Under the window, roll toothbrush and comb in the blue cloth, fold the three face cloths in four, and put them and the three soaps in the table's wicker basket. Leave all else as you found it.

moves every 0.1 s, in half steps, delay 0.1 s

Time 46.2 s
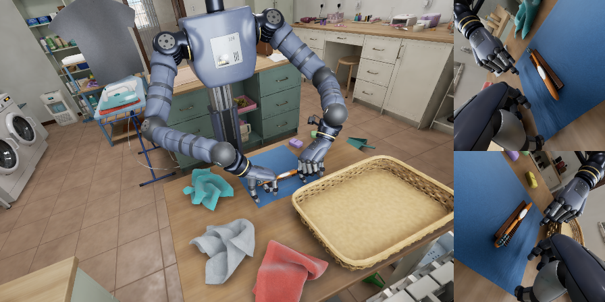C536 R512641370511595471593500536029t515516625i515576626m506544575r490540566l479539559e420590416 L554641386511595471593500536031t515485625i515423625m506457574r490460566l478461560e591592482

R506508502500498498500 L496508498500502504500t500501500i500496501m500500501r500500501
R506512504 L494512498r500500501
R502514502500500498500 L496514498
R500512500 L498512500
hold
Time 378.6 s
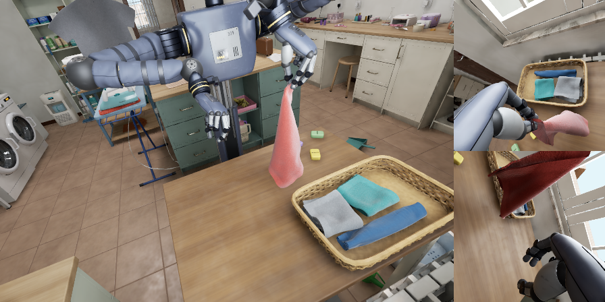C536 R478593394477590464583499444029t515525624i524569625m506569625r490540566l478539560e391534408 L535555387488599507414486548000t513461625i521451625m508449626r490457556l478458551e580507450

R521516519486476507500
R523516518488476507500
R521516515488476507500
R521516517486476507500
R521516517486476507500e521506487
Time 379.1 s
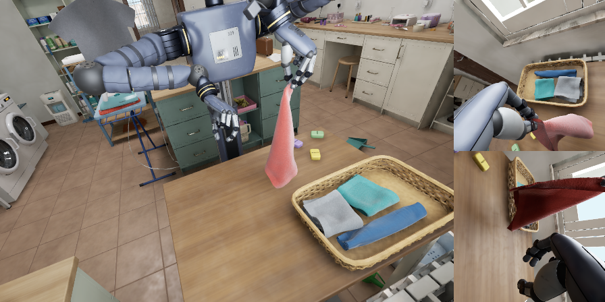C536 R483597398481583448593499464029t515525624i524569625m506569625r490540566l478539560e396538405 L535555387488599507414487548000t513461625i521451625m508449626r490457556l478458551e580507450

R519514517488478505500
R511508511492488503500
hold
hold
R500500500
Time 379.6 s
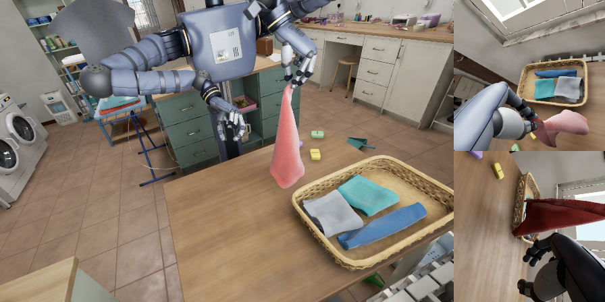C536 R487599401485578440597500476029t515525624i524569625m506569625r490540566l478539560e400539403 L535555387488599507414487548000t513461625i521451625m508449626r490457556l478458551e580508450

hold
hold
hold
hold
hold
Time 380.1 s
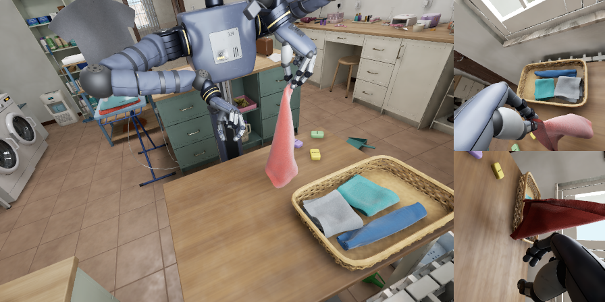C536 R487599401485578440597500475029t515525624i524569625m506569625r490540566l478539560e400539403 L535555387488599507414487548000t513461625i521451625m508449626r490457556l478458551e580508450

hold
hold
hold
hold
hold
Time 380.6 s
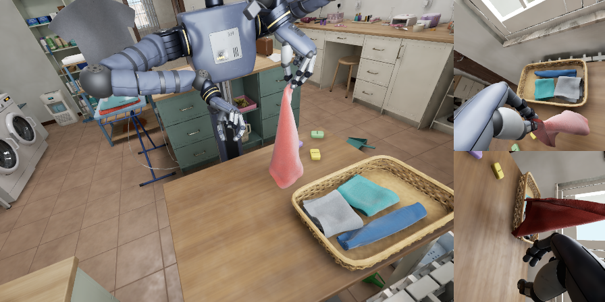C536 R487599401485578440597500475029t515525624i524569625m506569625r490540566l478539560e400539403 L535555387488599507414487548000t513461625i521451625m508449626r490457556l478458551e580508450

hold
hold
hold
hold
R520488501494488500500
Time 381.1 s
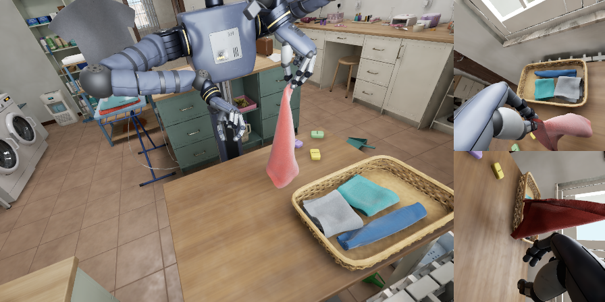C536 R487599401485578440597500475029t515525624i524569625m506569625r490540566l478539560e400539403 L535555387488599507414487548000t513461625i521451625m508449626r490457556l478458551e580508450

R542474505486478499500
R552466505482476499500
R552466503482476499500
R550468503484476499500e527482488
R548470505484476499500e527478488
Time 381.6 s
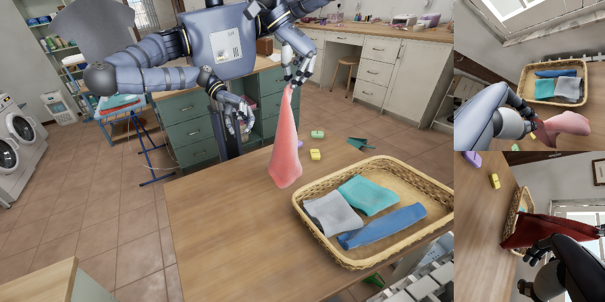C536 R499592401498570429600498494029t515525624i524569625m506569625r490540566l478539560e407536400 L535555387488599507414487548000t513461625i521451625m508449626r490457556l478458551e580507450

R548468503482474499500e527478490
R548468503482474499500e526482494
R548468503484476497500e520480493
R548468503484476497500
R550468503484476499500
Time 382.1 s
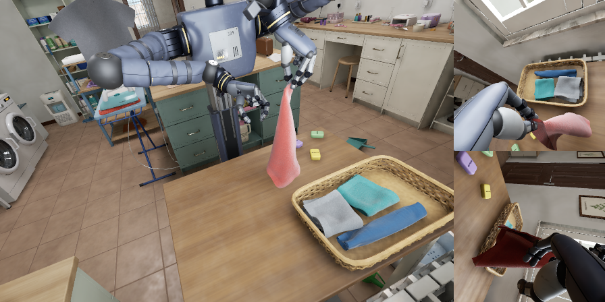C536 R512583402516558420598497517029t515525624i524569625m506569625r490540566l478539560e414530398 L535555387488599507414487548000t513461625i521451625m508449626r490457556l478458551e580507450

R548468503484476499500
R548468503482474499500
R544472501484476497500
R528482502490486497500
R510492501
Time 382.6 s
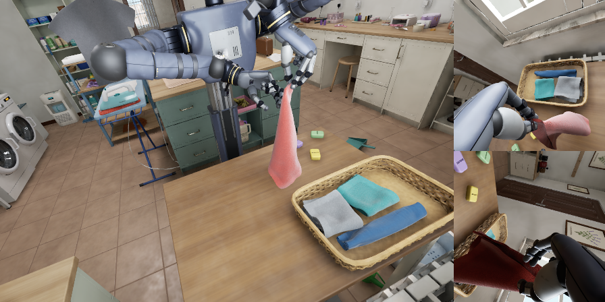C536 R525575402534546418592500538029t515525624i524569625m506569625r490540566l478539560e419526397 L535555387488599507414487548000t513461625i521451625m508449626r490457556l478458551e580507450

hold
hold
hold
hold
hold
hold
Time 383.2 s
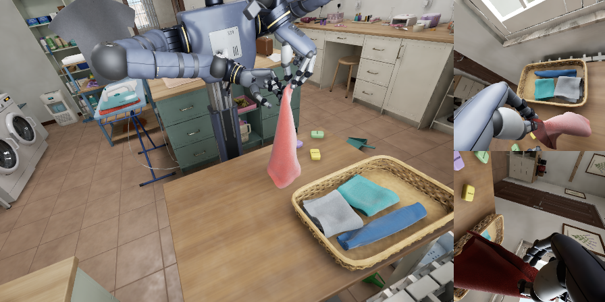C536 R526574402535545418592500539029t515525624i524569625m506569625r490540566l478539560e419526397 L535555387488599507414487548000t513461625i521451625m508449626r490457556l478458551e580507450

hold
R503504488
R506506476
R508508470e500496502
R508508470
R508506472
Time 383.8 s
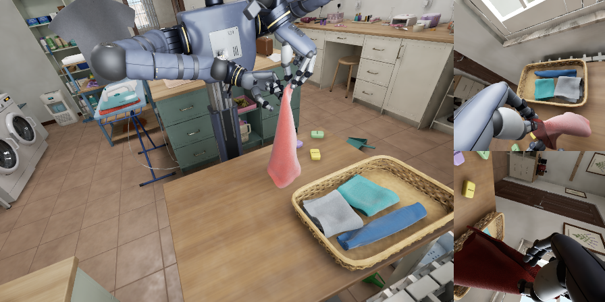C536 R527576397535545417592500539029t515525624i524569625m506569625r490540566l478539560e419526397 L535555387488599507414487548000t513461625i521451625m508449626r490457556l478458551e580508450

R508508474
R505516486
R500524500 L500500500
R499526508
R499528508
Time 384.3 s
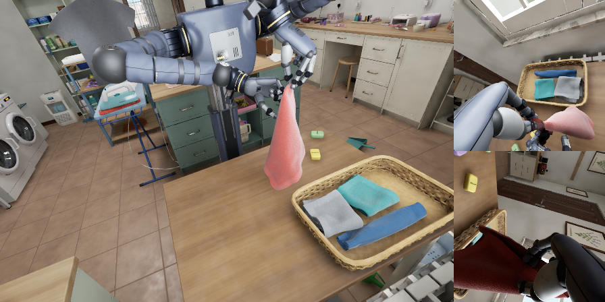C536 R528580394535545418592500539029t515525624i524569625m506569625r490540566l478539560e419530397 L535555387488599507414487548000t513461625i521451625m508449626r490457556l478458551e580508450

R500526506500496500500
R499526508500492500500
R500524506500492500500
R499524508500492500500
R499524508500492500500
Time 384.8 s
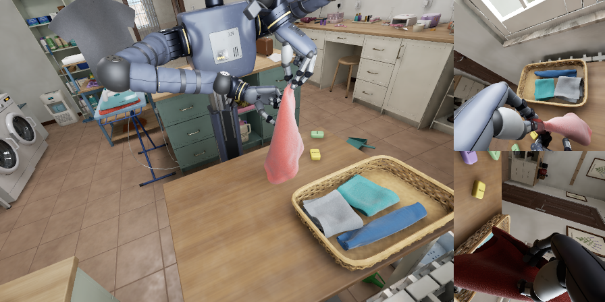C536 R528587395539545419590500543029t515525624i524569625m506569625r490540566l478539560e418536397 L535555387488599507414487548000t513461625i521451625m508449626r490457556l478458551e580508450

R499524508500492500500
R500522506500494500500e498506500
R500522506500494502500e498506500
R502520506500494500500e500514502
R502520506500494500500e496516502
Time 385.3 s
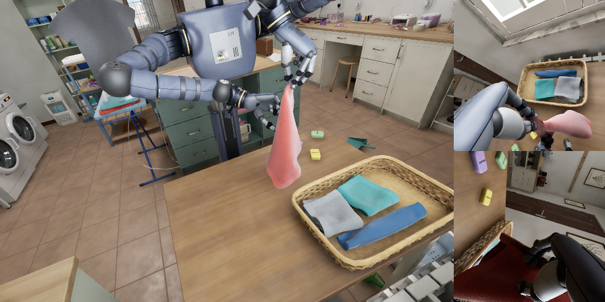C536 R529593397544545422587501549029t515525624i524569625m506569625r490540566l478539560e417539397 L535555387488599507414487548000t513461625i521451625m508449626r490457556l478458551e580507450

R500520506500494500500
R500520506500494500500
R500520504500494500500
R500518504500494500500
R498518504500494500500
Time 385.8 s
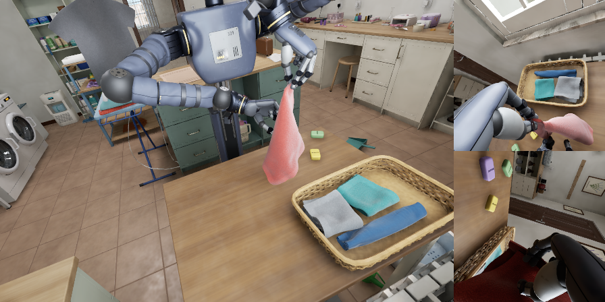C536 R529598399548545425584501554029t515525624i524569625m506569625r490540566l478539560e416544398 L535555387488599507414487548000t513461625i521451625m508449626r490457556l478458551e580507450

R498518504
R500510502500498500500
hold
hold
R500500500
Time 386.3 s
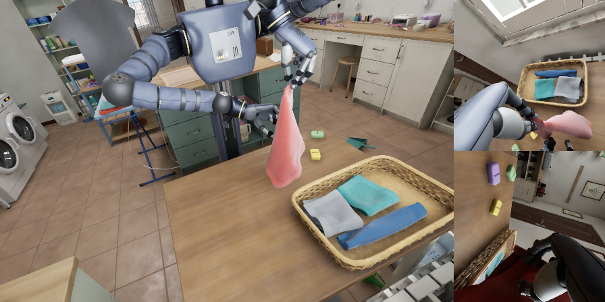C536 R529601399550545426583501556029t515525624i524569625m506569625r490540566l478539560e415546398 L535555387488599507414487548000t513461625i521451625m508449626r490457556l478458551e580507450

hold
hold
hold
hold
hold
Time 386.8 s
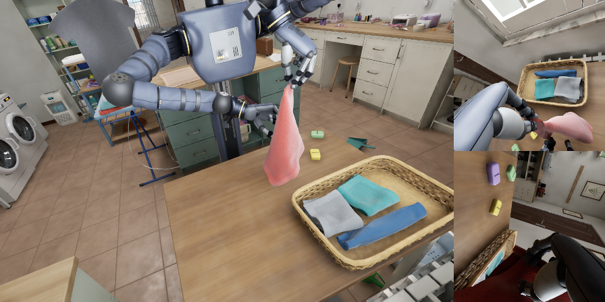C536 R529601399550545426583501556029t515525624i524569625m506569625r490540566l478539560e415546398 L535555387488599507414487548000t513461625i521451625m508449626r490457556l478458551e580507450

hold
hold
hold
hold
hold
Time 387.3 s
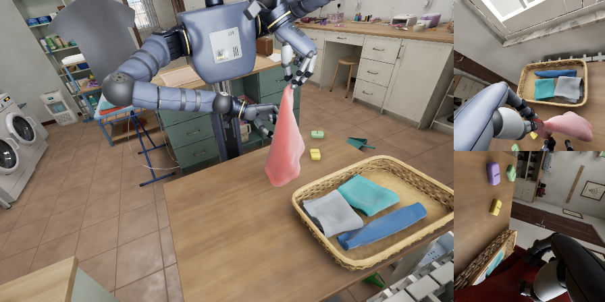C536 R529601399550545426583501556029t515525624i524569625m506569625r490540566l478539560e415546398 L535555387488599507414487548000t513461625i521451625m508449626r490457556l478458551e580507450

hold
hold
R487498511502506500500 L498498500504510496500
R474498524502514500500 L496496498509520493500
R470500530500518500500 L494496498510524493500
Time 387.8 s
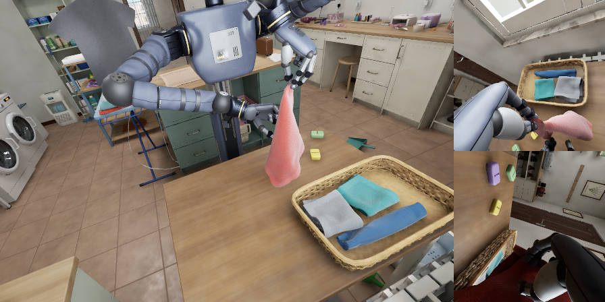C536 R527601401547546425585500553029t515525624i524569625m506569625r490540566l478539560e414547399 L535555387490599509416487552000t513461625i521451625m508449626r490457556l478458551e579507449

R470498528500518500500e502510502 L494496498510524493500
R470498526502518502500 L494496498511526491500
R474498526502518502500 L496496498509526491500
R478500523502518500500 L496498498509526491500
R485500519502518500500 L494496498511524491500
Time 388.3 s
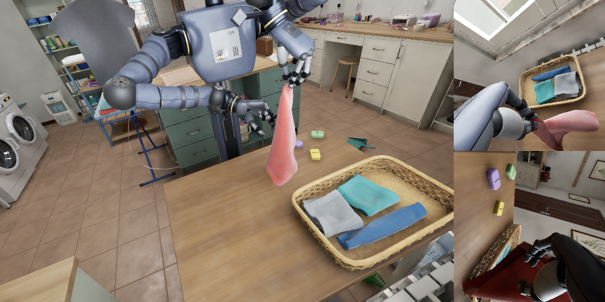C536 R519601408534547419592500539029t515525624i524569625m506569625r490540566l478539560e415551400 L534554387502598519429488569000t513461625i521451625m508449626r490457556l478458551e576506448

R489500515502520500500 L494496498511524491500
R489500513502520502500 L494496498509526493500
R489500513502520502500 L494498498509526493500
R489500515502520500500 L496496500511524491500
R489498515500520500500 L496496500511524491500
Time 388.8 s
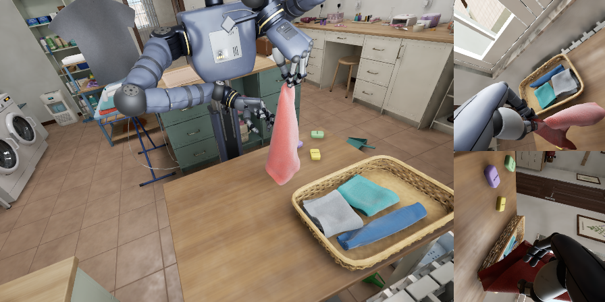C536 R515601412519549415598500522029t515525624i524569625m506569625r490540566l478539560e421557400 L533553386515595527446485583000t513461625i521451625m508449626r490457556l478458551e574505447

R489498513500520500500e532522500 L494496500509526491500
R493500508 L492498499507524486500
L494500500503522484500e484486499
L494500502501522482500
L492498503501524482500
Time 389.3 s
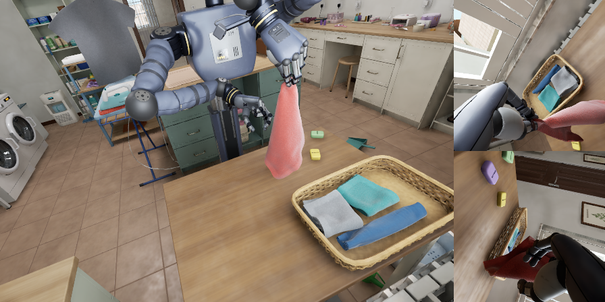C536 R513601414510549414599500511029t515525624i524569625m506569625r490540566l478539560e425560400 L533553386533591527463485592000t513461625i520451625m508449626r490457556l478458551e570503447

L492500503503522482500
L496500502501522482500
L496500502501522482500
L496498502501522482500
L494500502501522482500
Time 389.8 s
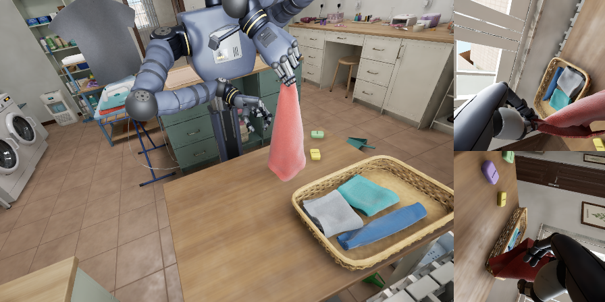C536 R513601414510549414599500511029t515525624i524569625m506569625r490540566l478539560e425560400 L532552386552583520481489598000t513461625i520451625m508449626r490457556l478458551e568501447

L494500504501524482500
L494500504503522482500
L496500504503522482500
L496500502501522482500
L496500502501522482500
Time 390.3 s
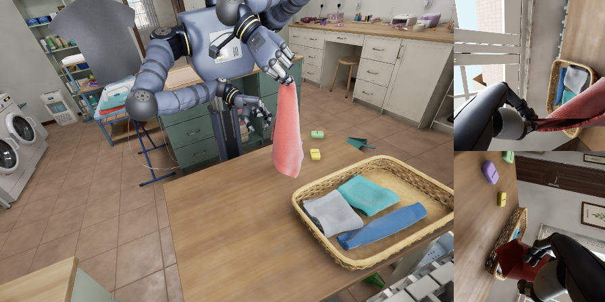C536 R513601414510549414599500511029t515525624i524569625m506569625r490540566l478539560e425560400 L531552387569572508500488599000t513462625i520451625m508449626r490457556l478458551e566499447

L496500504501522482500e494486504
L496500504501522482500
L496500504501524482500
L496502504501524482500
L496500504501522482500
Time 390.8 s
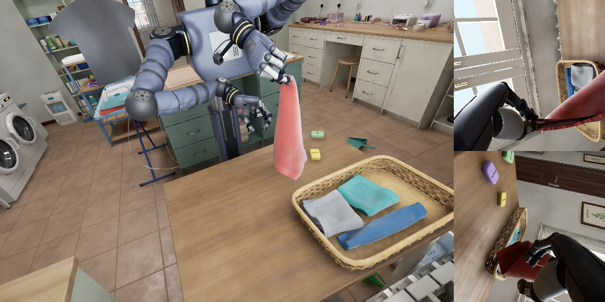C536 R513601414510549414599500511029t515525624i524569625m506569625r490540566l478539560e425560400 L530552387580559493519486597000t513462625i520450625m508449626r490457556l478458551e566496448

L496500504503522482500
L498500504503522482500
L498500504501520484500
L498500502501512490500
L500500502500504496500
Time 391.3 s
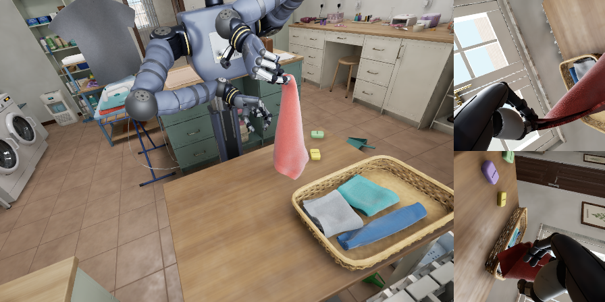C536 R513601414510549414599500511029t515525624i524569625m506569625r490540566l478539560e425560400 L529551387586547478535480592000t513462625i520450625m508449626r490457556l478458551e566494449

hold
hold
L500500500
hold
hold
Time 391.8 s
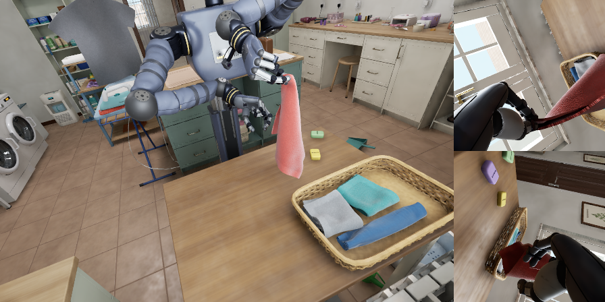C536 R513601414510549414599500511029t515525624i524569625m506569625r490540566l478539560e425560400 L529551387586546478535480591000t513462625i520450625m508449626r490457556l478458551e565494449

L500500500
hold
hold
hold
hold
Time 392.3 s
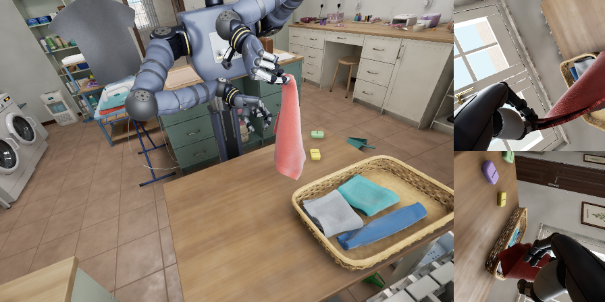C536 R513601414510549414599500511029t515525624i524569625m506569625r490540566l478539560e425560400 L529551387586546478535480591000t513462625i520450625m508449626r490457556l478458551e565494449

hold
hold
hold
hold
hold
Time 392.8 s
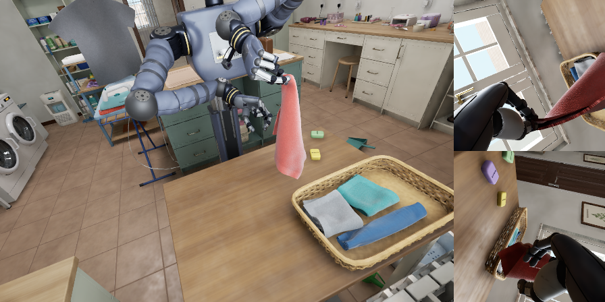C536 R513601414510549414599500511029t515525624i524569625m506569625r490540566l478539560e425560400 L529551387586546478535480591000t513462625i520450625m508449626r490457556l478458551e565494449

hold
hold
hold
hold
hold
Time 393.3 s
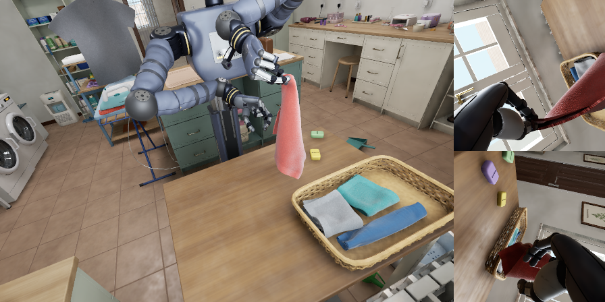C536 R513601414510549414599500511029t515525624i524569625m506569625r490540566l478539560e425560400 L529551387586546478535480591000t513462625i520450625m508449626r490457556l478458551e565494449

hold
hold
hold
hold
hold
hold
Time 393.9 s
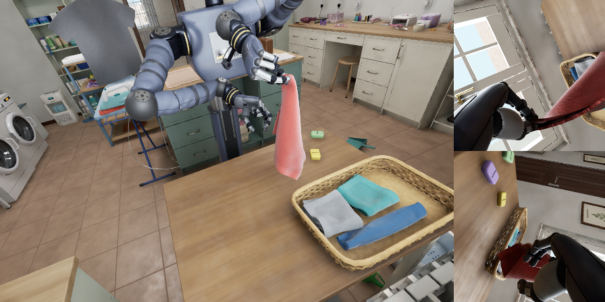C536 R513601414510549414599500511029t515525624i524569625m506569625r490540566l478539560e425560400 L529551387586546478535480591000t513462625i520450625m508449626r490457556l478458551e565494449

hold
hold
hold
hold
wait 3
L500498500499490508500
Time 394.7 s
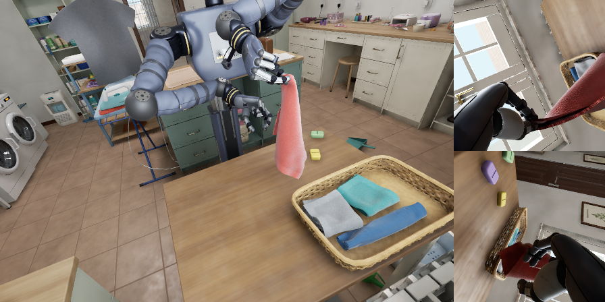C536 R513601414510549414599500511029t515525624i524569625m506569625r490540566l478539560e425560400 L529551387586546478535480591000t513462625i520450625m508449626r490457556l478458551e565494449

L500498498499480516500
L500498496501476518500e492504495
L500498496501476518500
L502498496499476518500
R500498502 L502500498499476518500
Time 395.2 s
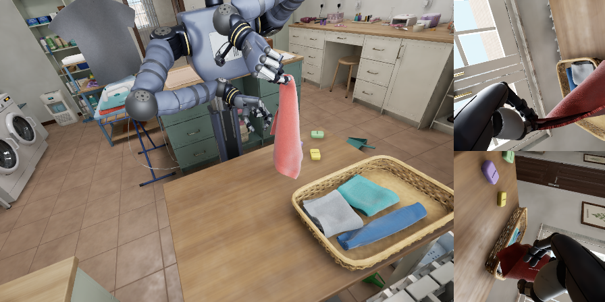C536 R513601414510549414599500511029t515525624i524569625m506569625r490540566l478539560e425560400 L529552387580559495518484597000t513462625i520450625m508449626r490457556l478458551e564496448

L502498498499476518500
L502498498499476520500
L502498498501476520500
L502498496501476518500
L502500496499476518500
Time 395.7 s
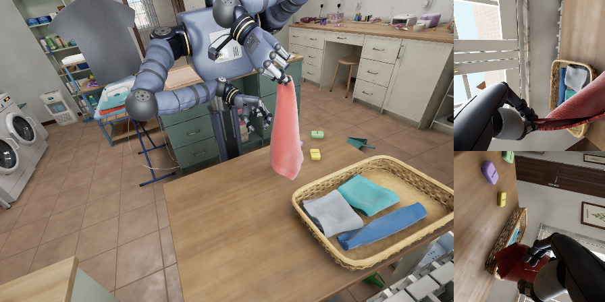C536 R513601414510549414599500511029t515525624i524569625m506569625r490540566l478539560e425560400 L530552386568573512498486599000t513462625i520450625m508449626r490457556l478458551e565499446

L502500498499474518500
L504498498499474518500
R500500500 L502498498501476518500
L504498498501476518500e504504500
L504500498499476518500
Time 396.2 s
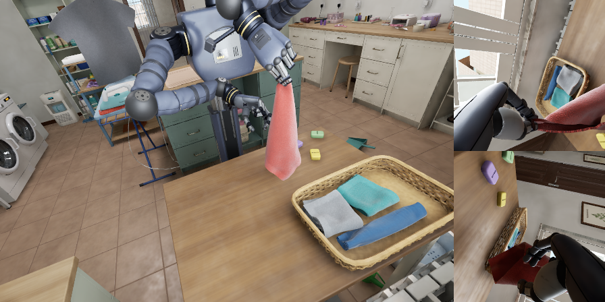C536 R513601414510549414599500511029t515525624i524569625m506569625r490540566l478539560e425560400 L530552386550583525478484596000t513462625i520450625m508450626r490457556l478458551e565502445

L502500498495478516500
L500502498493478514500
L500502498493478514500
L502502498493478514500
L502502498491478511500
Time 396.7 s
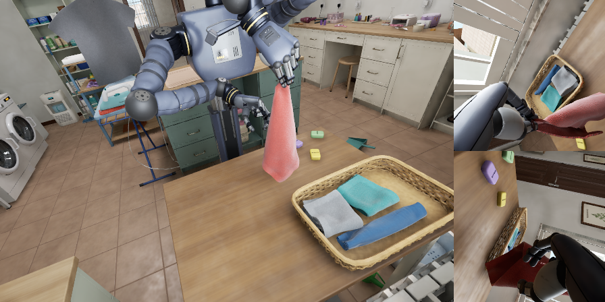C536 R513601414510549414599500511029t515525624i524569625m506569625r490540566l478539560e425560400 L529553386532590529461485591000t513462625i520451625m508450626r490457556l478458551e567504445

L500502498491478511500
L500502498491480511500
L500504498493480514500
L500504500493478514500
L502502500491478511500e508500503
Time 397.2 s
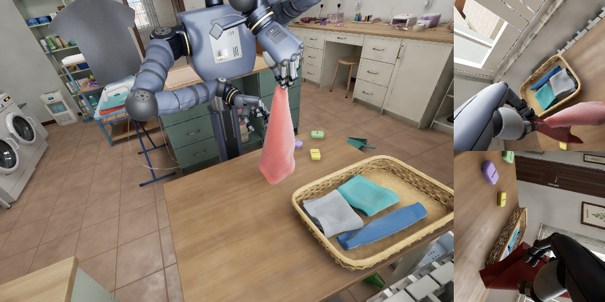C536 R513601414510549414599500511029t515525624i524569625m506569625r490540566l478539560e425560400 L529554385516595527445486582000t513462626i520451625m508450626r490457556l478458551e569506445

L502502498491478511500
L500502498493480514500
L500504500493480514500
L500504500491478511500
L500504500491478511500
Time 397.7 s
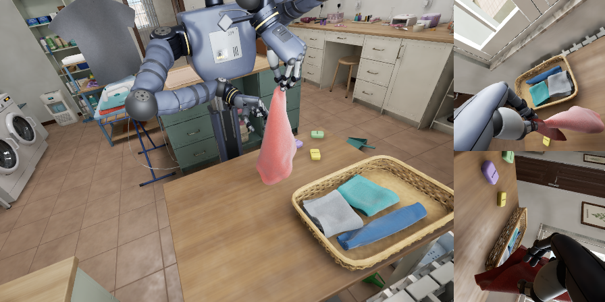C536 R513601414510549414599500511029t515525624i524569625m506569625r490540566l478539560e425560400 L528555385500598521431485571000t513462626i520451625m508450626r490457556l478458551e572507446

L500502500493480512500
L500500500495488508500
L500500500
hold
hold
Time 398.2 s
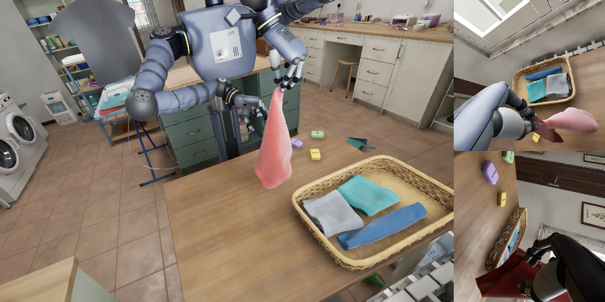C536 R513601414510549414599500511029t515525624i524569625m506569625r490540566l478539560e425560400 L528555384493598517426483565000t513462626i520451625m508450626r490457556l478458551e574508446

hold
hold
hold
hold
hold
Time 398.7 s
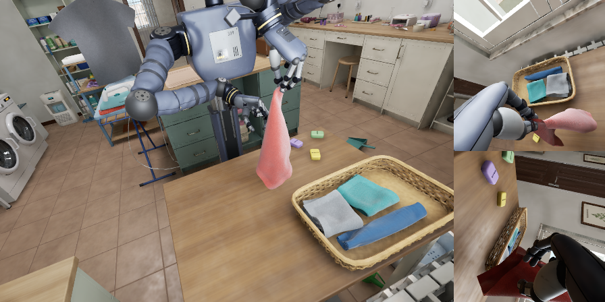C536 R513601414510549414599500511029t515525624i524569625m506569625r490540566l478539560e425560400 L528555384493598517426483565000t513462626i520451625m508450626r490457556l478458551e574508446

hold
hold
hold
hold
hold
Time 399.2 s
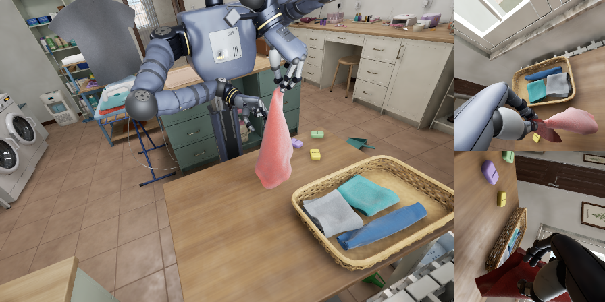C536 R513601414510549414599500511029t515525624i524569625m506569625r490540566l478539560e425560400 L528555384493598517426483565000t513462626i520451625m508450626r490457556l478458551e574508446

hold
hold
hold
hold
hold
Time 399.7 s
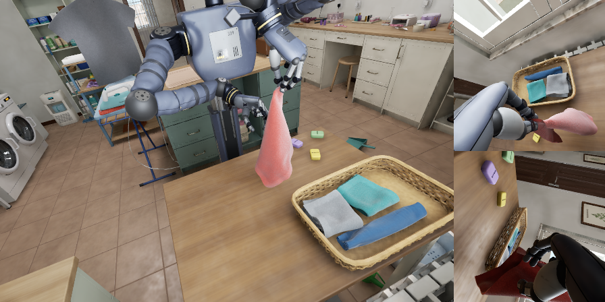C536 R513601414510549414599500511029t515525624i524569625m506569625r490540566l478539560e425560400 L528555384493598517426483565000t513462626i520451625m508450626r490457556l478458551e574508446

hold
hold
hold
hold
hold
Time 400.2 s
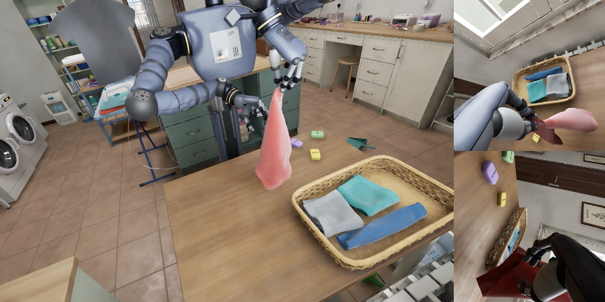C536 R513601414510549414599500511029t515525624i524569625m506569625r490540566l478539560e425560400 L528555384493598517426483565000t513462626i520451625m508450626r490457556l478458551e574508446

hold
hold
hold
hold
hold
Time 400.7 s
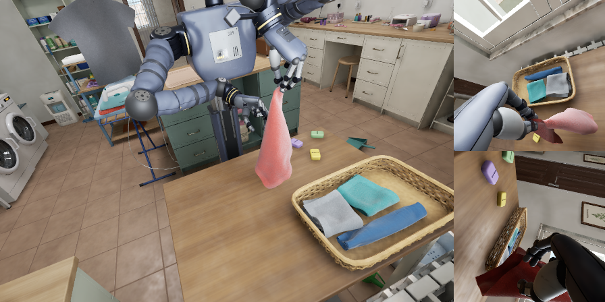C536 R513601414510549414599500511029t515525624i524569625m506569625r490540566l478539560e425560400 L528555384493598517426483565000t513462626i520451625m508450626r490457556l478458551e574508446

hold
hold
hold
hold
hold
hold
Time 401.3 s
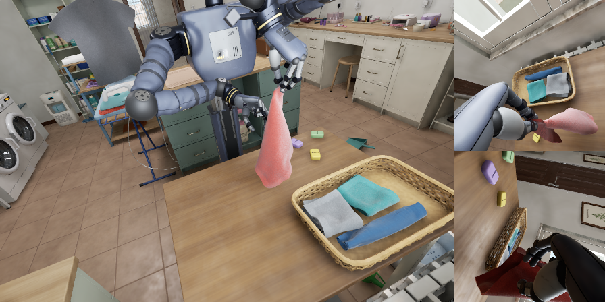C536 R513601414510549414599500511029t515525624i524569625m506569625r490540566l478539560e425560400 L528555384493598517426483565000t513462626i520451625m508450626r490457556l478458551e574508446

hold
hold
hold
hold
hold
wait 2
